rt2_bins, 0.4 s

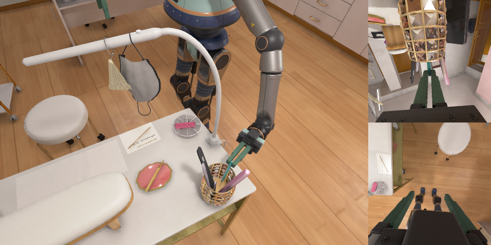R 459 16 366, 0 0 -100, 0 -100 0, 80. L 324 718 164, 93 35 15, -35 94 -1, 7. Camera 613 932 793, -29 -53 -79, -87 49 0

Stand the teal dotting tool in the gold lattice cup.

0 128 128 128 128 128 128 0 129 128 114 125 128 138 255
